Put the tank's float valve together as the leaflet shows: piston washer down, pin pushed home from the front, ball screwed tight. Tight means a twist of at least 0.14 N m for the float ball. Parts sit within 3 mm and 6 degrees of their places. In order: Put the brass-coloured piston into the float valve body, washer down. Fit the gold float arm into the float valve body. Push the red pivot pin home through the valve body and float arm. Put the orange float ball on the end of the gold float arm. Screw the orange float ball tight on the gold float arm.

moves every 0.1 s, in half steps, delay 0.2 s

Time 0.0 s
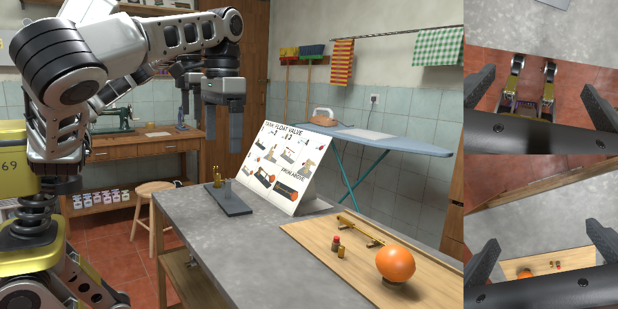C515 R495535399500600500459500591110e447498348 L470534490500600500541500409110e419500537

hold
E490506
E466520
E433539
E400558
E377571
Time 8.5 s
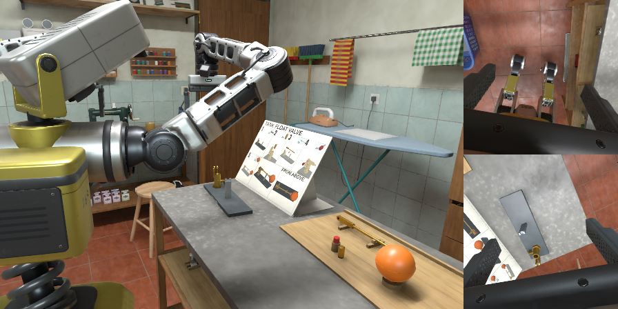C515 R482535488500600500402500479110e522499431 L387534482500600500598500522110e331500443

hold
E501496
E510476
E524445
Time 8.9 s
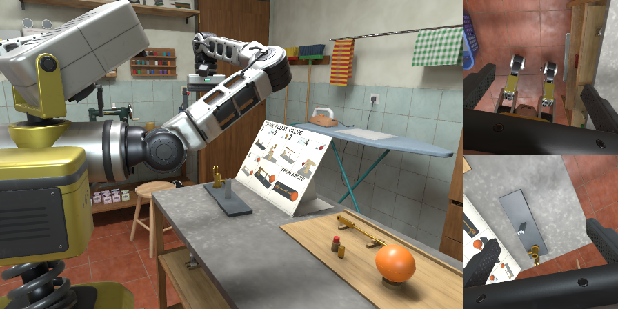C515 R481535488500600500402500478110e522498432 L387534482500600500598500522110e330500442

E539415
E546398
E545401
E534426
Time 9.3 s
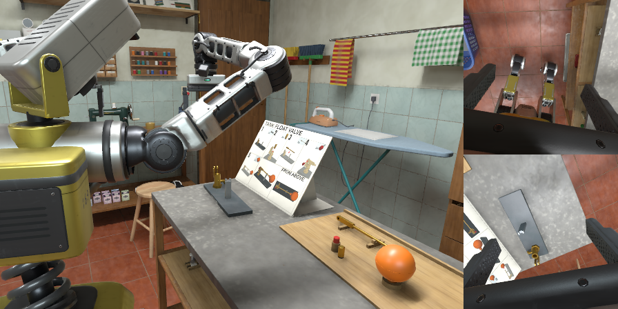C515 R481535488500600500402500478110e522498431 L387534482500600500598500522110e330500442

hold
hold
hold
hold
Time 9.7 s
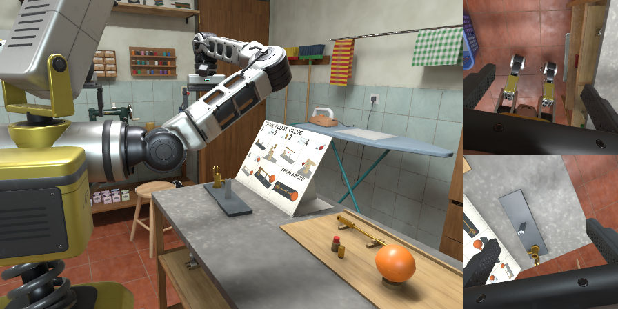C515 R481535488500600500402500478110e522498431 L387534482500600500598500522110e330500442

hold
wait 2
R517510489500524500482
R537522476500548500469
R557532463500560500500e540544456
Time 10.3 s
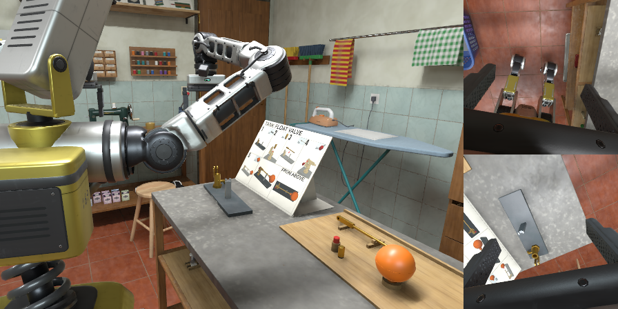C515 R482536488500600500401500485096e523499431 L387534482500600500598500522110e330500442

R567538456500560500490e540546443
R568538453500558500500e540556443
R564536455500554500492e530548441
R565536456499554498500e514522429
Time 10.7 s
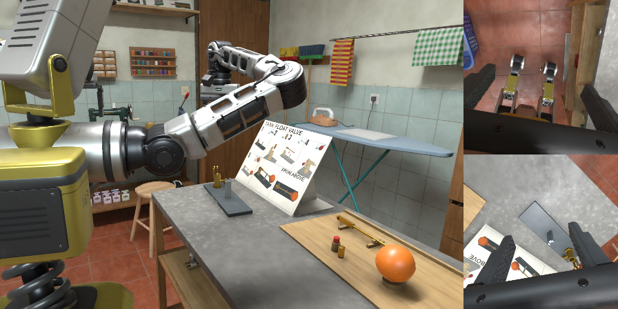C515 R496543479500600501404499528069e531510420 L387534482500600500598500522110e330500442

R569538455497558499493e495484410
R572538453498562501500e484472406
R573540455500562500493e482478415
R570542456499562498500
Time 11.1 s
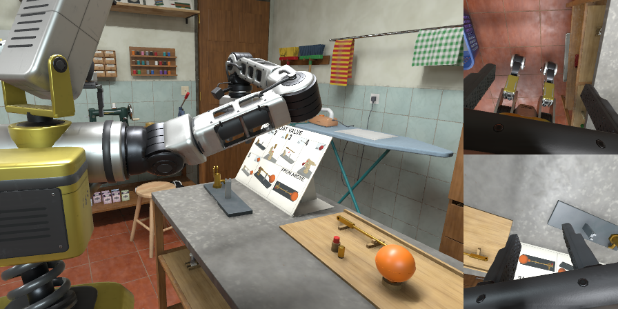C515 R508551471499600500420499560054e533512408 L387534482500600500598500522110e330500442

R568544457499562498493
R568542457499562498500
R570540456500562500492
R569540455500560500500
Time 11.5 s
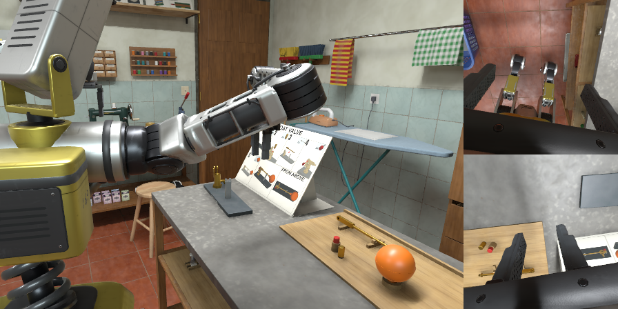C515 R523560462499600500456500590040e529508391 L387534482500600500598500522110e330500442

R566540454499560498500
R566540454499562498500
R568540453499562498500
R570544452500562500500
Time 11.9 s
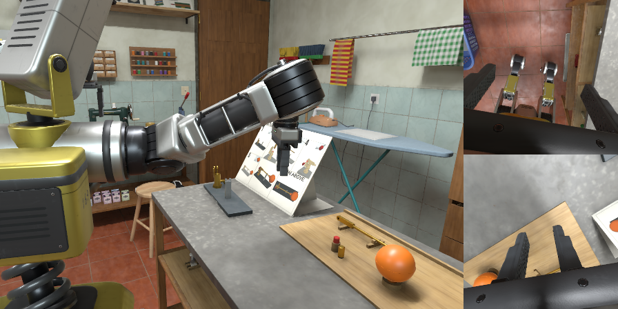C515 R539570451500600500506500600032e525507381 L387534482500600500598500522110e330500442

R570546452500562500503
R572548453499562498500
R574552456499560498495
R573556455500560500500
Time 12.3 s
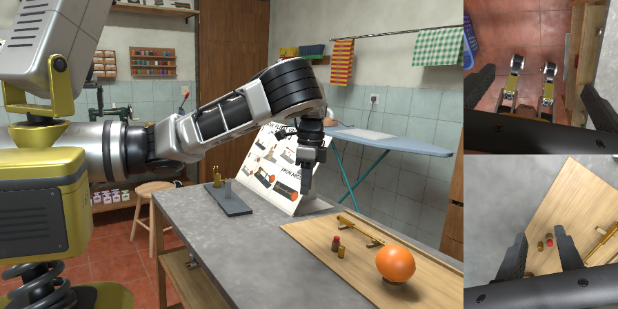C515 R554579441500600500550500587035e524507378 L387534482500600500598500522110e330500442

R574558452500562500500
R563560456499560498500
R548560466499554498500
R528544481499538498500
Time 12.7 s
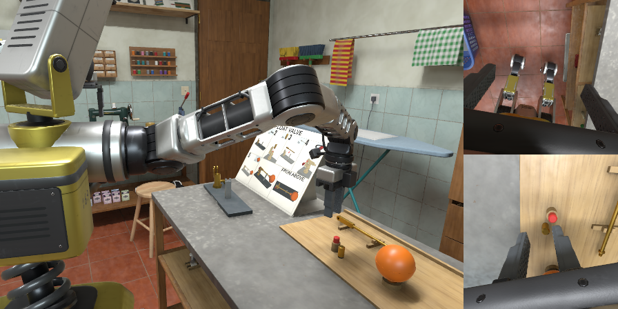C515 R569592431499600500583501556030e526511380 L387534482500600500598500522110e330500442

R512520493
hold
R498498501502500499500
hold
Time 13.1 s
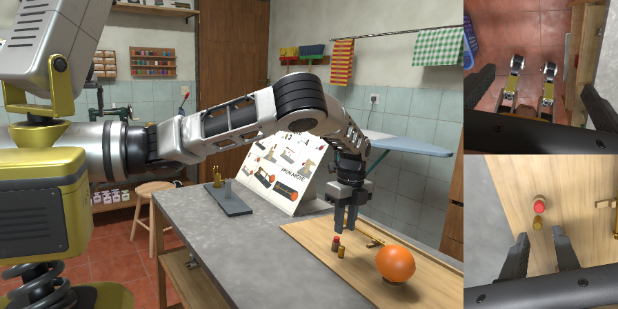C515 R573598429500600500591500541030e528513382 L387534482500600500598500522110e330500442

R500500500500500500500
R498514496
R494534489
R494546489
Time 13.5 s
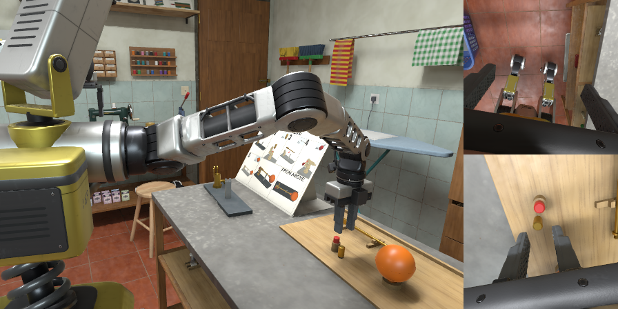C515 R573599429500600500591500541030e528513382 L387534482500600500598500522110e330500442

R499546494
R501540497
R500530500e507518501
R500518500
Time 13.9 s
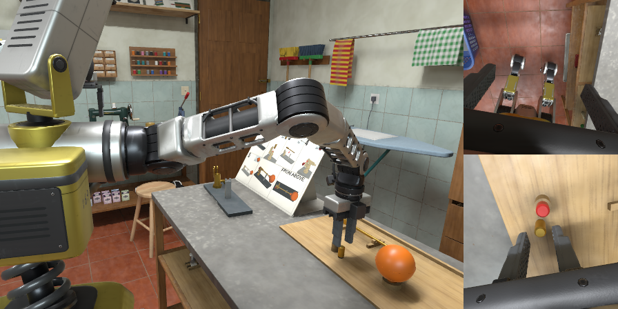C515 R572608427500600500591500541030e530516383 L387534482500600500598500522110e330500442

hold
hold
R500500500500500500493
hold
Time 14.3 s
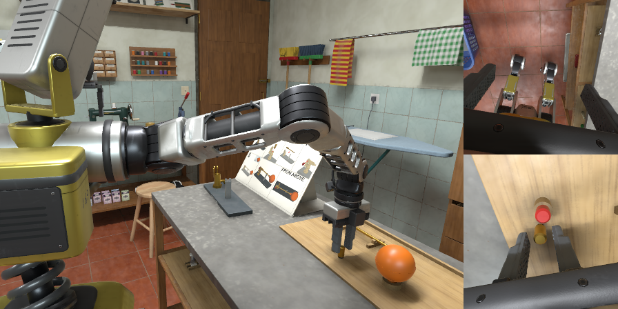C515 R572611427500600500591500541030e530518383 L387534482500600500598500522110e330500442

R500500500500500500486
hold
hold
hold
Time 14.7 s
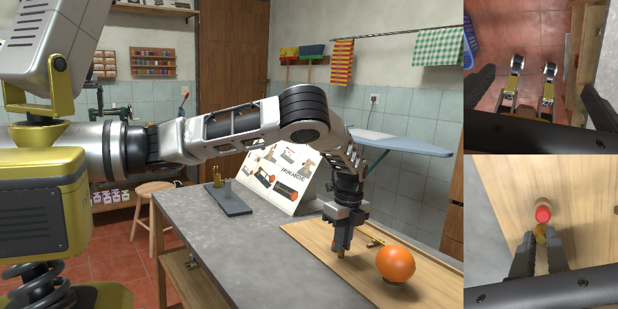C515 R572611427500600500591500541015e530518383 L387534482500600500598500522110e330500442

hold
Re499518485
Re498536471
Re497542468
Re496544471
Re499552476
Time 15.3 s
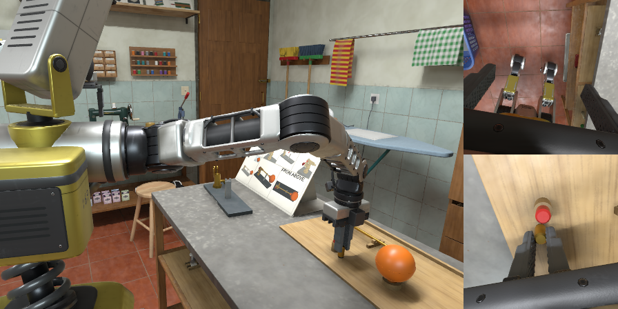C515 R572610427500600500591500541015e530524378 L387534482500600500598500522110e330500442

Re497554477
Re497554481
Re495556482
Re493554486
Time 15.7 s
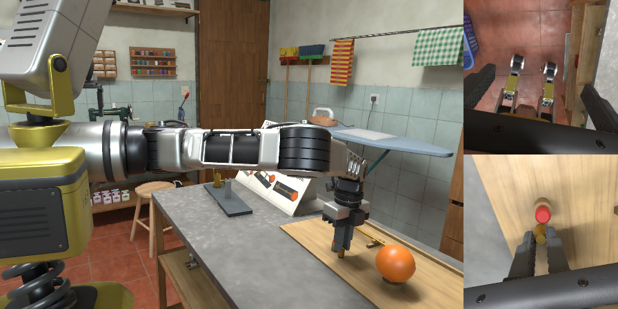C515 R572610427500600500591500541015e529535373 L387534482500600500598500522110e330500442

R500494500e492544489
R497470499e496508493
R486446503e494480489
R451436506e485474476 Le500502500
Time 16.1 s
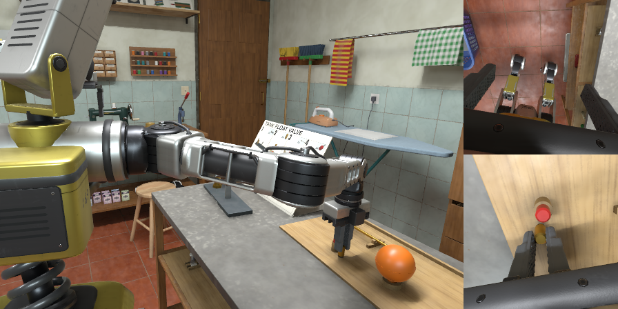C515 R572608427500600500591500541015e528542371 L387534482500600500598500522110e330500442

R417438510500502500500e478474467 Le500498500
R397446518e477478469
R389452529e486484482 Le500500500
R386458542e498490496
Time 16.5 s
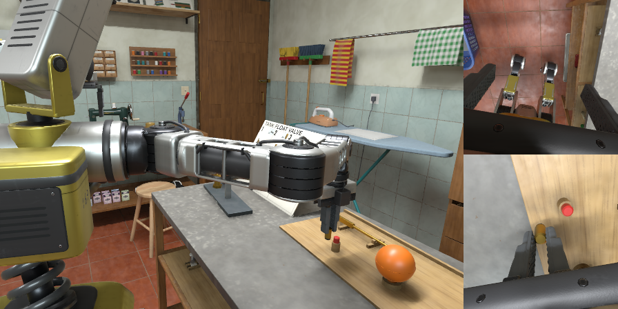C515 R557595429501600500592499540015e524537365 L387534482500600500598500522110e331500442

R389462552501502502500
R391468560
R396468569
R400472576e544496579
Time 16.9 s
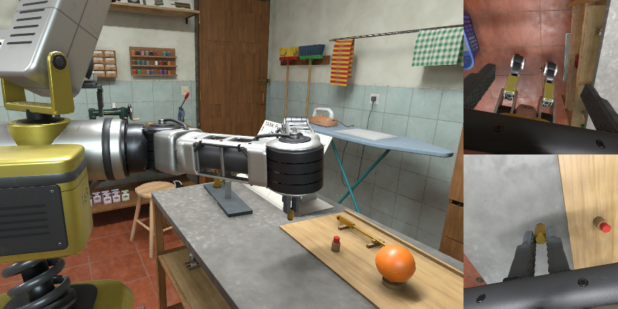C515 R534587439501600500592499539015e526534367 L387534482500600500598500522110e330500442

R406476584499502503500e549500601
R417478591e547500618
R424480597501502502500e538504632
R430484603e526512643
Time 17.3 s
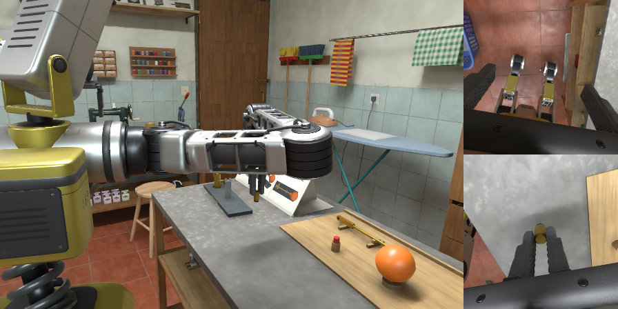C515 R514581456500600500592500539015e535533388 L387534482500600500598500522110e330500442

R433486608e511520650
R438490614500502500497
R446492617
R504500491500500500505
